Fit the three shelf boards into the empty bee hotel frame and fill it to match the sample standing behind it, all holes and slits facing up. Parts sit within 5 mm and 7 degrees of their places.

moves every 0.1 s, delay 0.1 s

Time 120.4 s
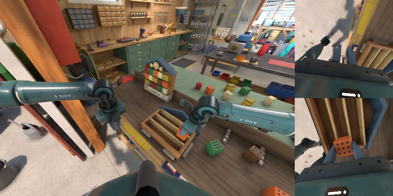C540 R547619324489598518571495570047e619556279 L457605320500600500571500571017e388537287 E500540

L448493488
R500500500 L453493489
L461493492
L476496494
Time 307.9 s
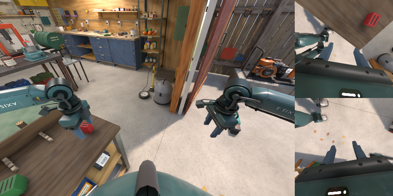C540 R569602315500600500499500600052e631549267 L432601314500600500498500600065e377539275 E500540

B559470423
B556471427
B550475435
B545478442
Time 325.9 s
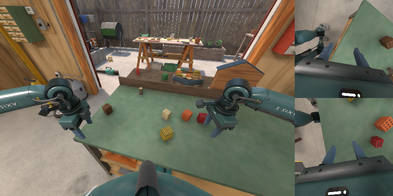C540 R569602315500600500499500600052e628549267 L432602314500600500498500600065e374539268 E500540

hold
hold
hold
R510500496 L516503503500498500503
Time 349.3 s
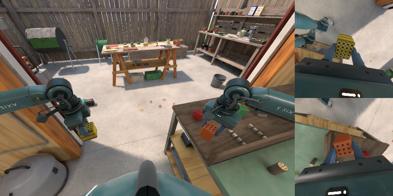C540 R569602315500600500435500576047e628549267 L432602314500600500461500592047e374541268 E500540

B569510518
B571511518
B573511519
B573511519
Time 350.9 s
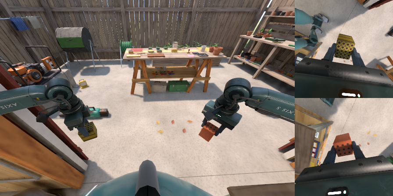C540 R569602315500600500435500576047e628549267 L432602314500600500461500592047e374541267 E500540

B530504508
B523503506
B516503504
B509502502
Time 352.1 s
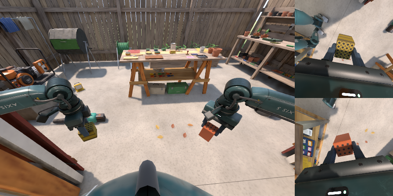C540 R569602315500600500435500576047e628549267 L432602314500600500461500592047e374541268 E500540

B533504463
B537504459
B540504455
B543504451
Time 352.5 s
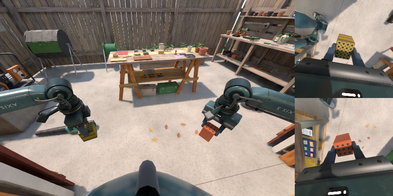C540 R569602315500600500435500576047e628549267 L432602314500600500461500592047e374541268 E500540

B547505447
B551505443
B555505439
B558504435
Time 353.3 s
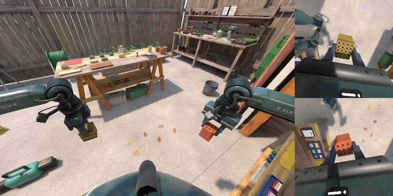C540 R570602315500600500435500576047e628549267 L432602314500600500461500592047e374541268 E500540

B569505422
B572505419
B574505418
B576505416
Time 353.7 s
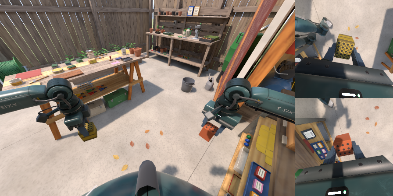C540 R570602315500600500435500576047e628549267 L432602315500600500461500592047e374541268 E500540

B575505416
B576505415
B578505412
B578505412
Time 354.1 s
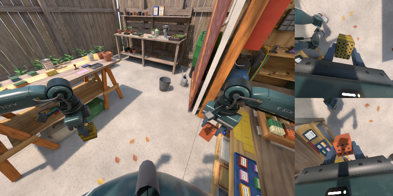C540 R570602315500600500435500576047e628549267 L432602314500600500461500592047e374541268 E500540

B578504412
B578504412
B578505412
B578505412
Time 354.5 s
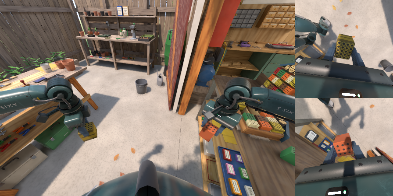C540 R569602315500600500435500576047e628549267 L432602314500600500461500592047e374541268 E500540

B577505414
B577505414
B575505416
B573505418
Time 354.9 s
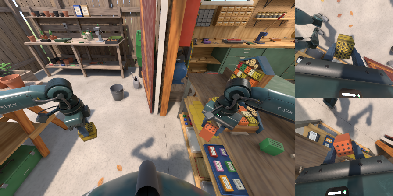C540 R569602315500600500435500576047e628549267 L432602314500600500461500592047e374541267 E500540

B572505419
B571505421
B569505422
B566505426
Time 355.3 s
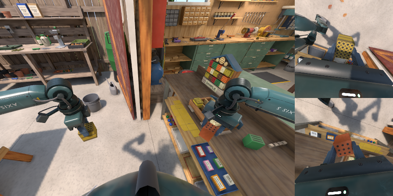C540 R569602315500600500435500576047e628549267 L432602314500600500461500592047e374541267 E500540

B564505428
B561505432
B559505434
B555505438
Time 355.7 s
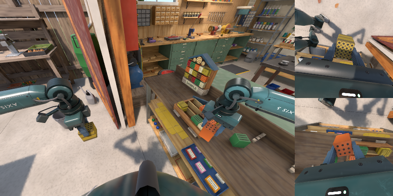C540 R569602315500600500435500576047e628549267 L432602314500600500461500592047e374541267 E500540

B552505441
B548504445
B545504449
B542504453
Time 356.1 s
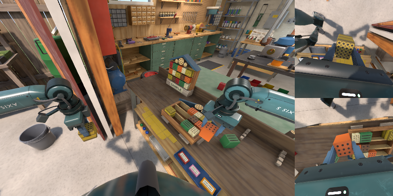C540 R569602315500600500435500576047e628549267 L432602314500600500461500592047e374541267 E500540

B538504458
B535504461
B531504466
B527503470
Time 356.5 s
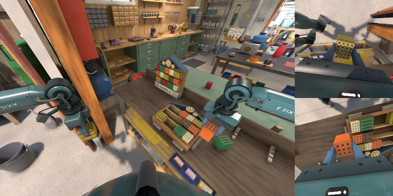C540 R569602315500600500435500576047e628549267 L432602314500600500461500592047e374541267 E500540

B522503475
B518502479
B513502484
B509501489
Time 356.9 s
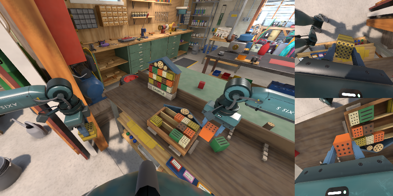C540 R569602315500600500435500576047e628549267 L432602314500600500461500592047e374541267 E500540

B505501494
hold
hold
hold
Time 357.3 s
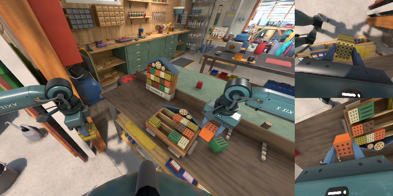C540 R569602315500600500435500576047e628549267 L432602314500600500461500592047e374541268 E500540

hold
hold
B501501497
B504504488
B508509473
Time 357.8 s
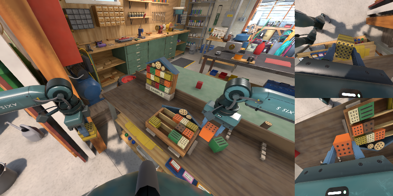C540 R569602315500600500435500576047e627549268 L432602315500600500461500592047e374541268 E500540

B513514458
B518518445
B521521436
B523523430
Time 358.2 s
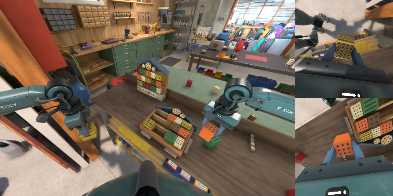C540 R569602315500600500435500576047e628549267 L432602314500600500461500592047e374541268 E500540

B524524426
B525524425
B524523428
B521521435
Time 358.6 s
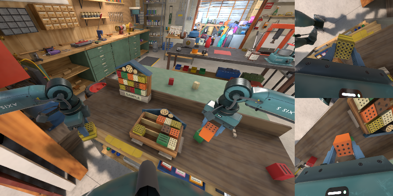C540 R569602315500600500435500576047e628549267 L432602314500600500461500592047e374541267 E500540

B518518444
B513513458
B509509472
B504504486
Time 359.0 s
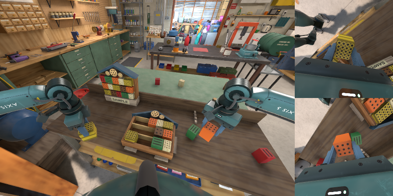C540 R569602315500600500435500576047e628549267 L432602314500600500461500592047e374541267 E500540

hold
hold
hold
hold
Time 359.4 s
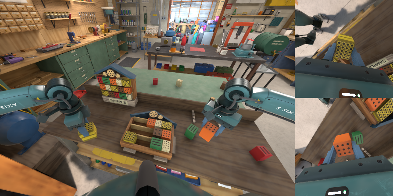C540 R569602315500600500435500576047e628549267 L432602314500600500461500592047e374541268 E500540

L513501504500504500500
L528501507501508500500
L541502510501511500500
L547503511501513500500
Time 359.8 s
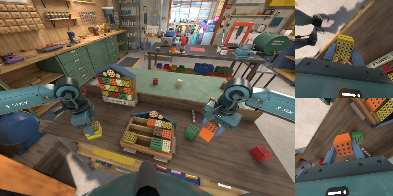C540 R569602315500600500435500576047e628549267 L442602317500600501470499595047e379541276 E500540

L549503512501514500500
L549503512502514500500
L549503513502514500500e536500534
L550503513501514499500e540500532
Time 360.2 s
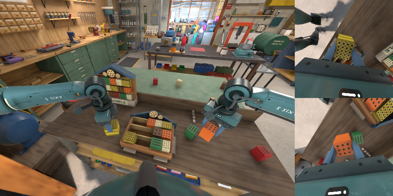C540 R569602315500600500435500576047e628549267 L462604323500600503490497599047e394543292 E500540

L550502513501514499500e542501529
L549502512501514500500e541501525
L549502512502514500500
L548503511502514500500
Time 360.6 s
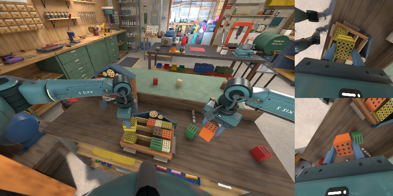C540 R569601315500600500435500576047e628549267 L483604328500600504510496599047e412542304 E500540

L540506509502512499500
L530509508501510499500
L520516506501506499500
L513523503
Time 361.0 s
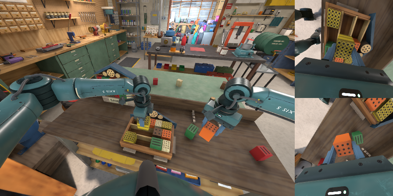C540 R569601315500600500435500576047e628549267 L497609332502600505524495597047e425545308 E500540

L506526501
L501523501500500500500
L500514500
hold
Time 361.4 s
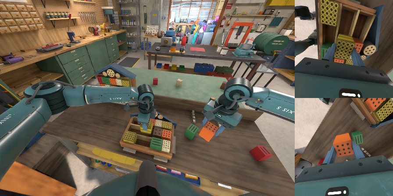C540 R569601315500600500435500576047e628549267 L498618332502600505525495597047e427550308 E500540

hold
L499500500
L499500500
hold
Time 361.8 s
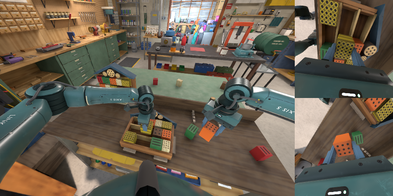C540 R569601315500600500435500576047e628549267 L498618332502600505525495597047e427550308 E500540

L500501499
L502503499501500500500
L503504498
L503504498501501500500
L503504499
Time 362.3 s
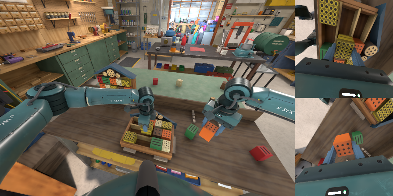C540 R569601315500600500435500576047e628549267 L499619332501600506525494597047e428551308 E500540

L502505500
L500505500
L499504498
L499503497
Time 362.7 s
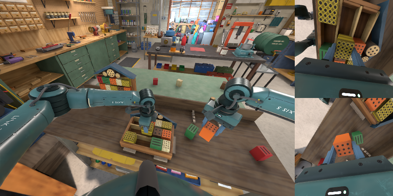C540 R569601315500600500435500576047e628549267 L499621332502600507525493596047e428552308 E500540

L500504498
L501506500
L501506500499500500500
L501506500
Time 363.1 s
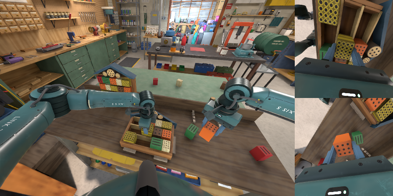C540 R569601315500600500435500576047e628549267 L499623331502600506525493597047e429553308 E500540

L501505501
L501505501499500501500
L501505500
L501506500
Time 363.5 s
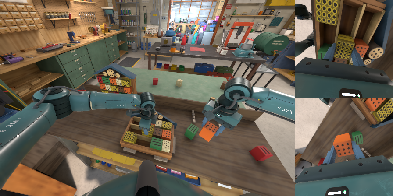C540 R569601315500600500435500576047e628549267 L500626331501600505525495597047e430554308 E500540

L500506500
L500506500
L500505500499500500500
L501505501498500500500
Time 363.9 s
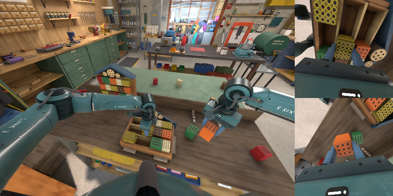C540 R569601315500600500435500576047e628549267 L500628331501600505525495597047e431556308 E500540

L501505501498500500500
L501505501498500500500
L500505501
L500506501499500501500
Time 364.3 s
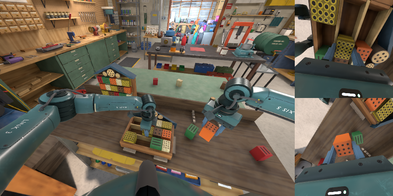C540 R569601315500600500435500576047e628549267 L500631332501600501526499597047e432557308 E500540

L500505500
L500503500
L500503500500500500500
hold
hold
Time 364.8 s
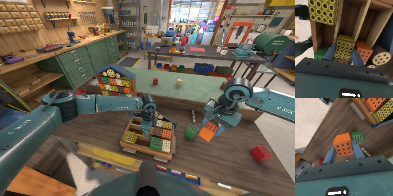C540 R569601315500600500435500576047e628549267 L500631332500600500525500597047e433557308 E500540

L500500500
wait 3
L500501500500500500515
L500502499500500500505
L499503499
hold
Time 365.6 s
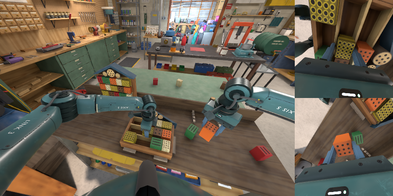C540 R569601315500600500435500576047e628549267 L500632332500600500525500597052e432558308 E500540

hold
hold
hold
hold
L500497500
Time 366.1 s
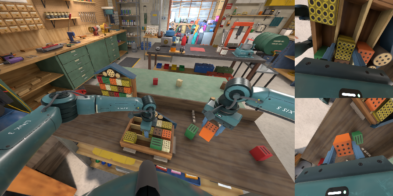C540 R569601315500600500435500576047e628549267 L500632332500600500525500597052e432558308 E500540

L500490500
L500481500
L500473500
L494469498
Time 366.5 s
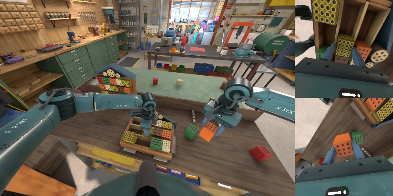C540 R569601315500600500435500576047e628549267 L500625332500600500525500597052e431554308 E500540

L481469495
R495499501500502500500 L467474492
R482500504500506500500 L456481490
R468501508499510500500 L450487488
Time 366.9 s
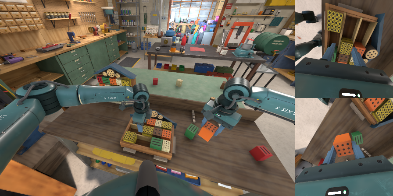C540 R566601316500600500437500578047e626550270 L488614329500600501525499597052e418548306 E500540

R456502511499513500500 L447488488
R451502512499515500500 L447489487
R450502512500515500500 L448489487
R450502512500515500500 L448489487
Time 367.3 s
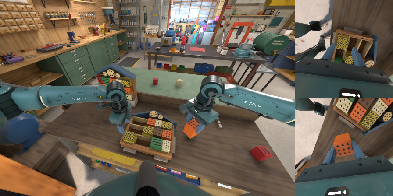C540 R547603320500600498455501589047e613554286 L466609323500600501525499597052e397545295 E500540

R449502512499516500500 L447489488
R449502512499516500500 L447489488
R449502513499516500500 L447488487e464490458
R449501512500515500500 L452489488
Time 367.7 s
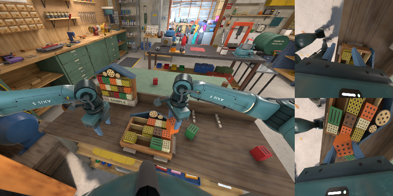C540 R526604325500600497476503597047e595557300 L444604317500600501525499597052e381541278 E500540

R450501512500515500500 L461491490
R450501513500516500500 L473494493
R450502513499516501500 L486497497
R450502512499515501500
